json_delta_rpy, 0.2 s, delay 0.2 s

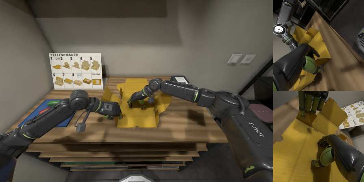R 511 0 17, 0 0 -100, 17 98 0, 64, tips 15 7 125, 21 87 125, 4 85 125, -12 87 122, -27 88 110. L 400 117 55, 25 -1 -97, -7 100 -3, 20, tips 15 -22 125, 15 -71 125, 6 -43 75, -10 -40 66, -22 -39 60. Base. Head 0 40. Camera 105 1 502, 77 0 -64, 0 -100 0

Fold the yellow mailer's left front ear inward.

{"right": {"grip": 0.71, "middle": {"middle_x": 0.3, "middle_y": 1.3, "middle_z": 0.7}}, "left": {"position": {"x": 1.5, "y": 0.7, "z": 0.0}, "grip": 0.11, "thumb": {"thumb_x": 0.0, "thumb_y": -3.2, "thumb_z": 0.0}, "index": {"index_x": 0.1, "index_y": 3.6, "index_z": 0.0}}}
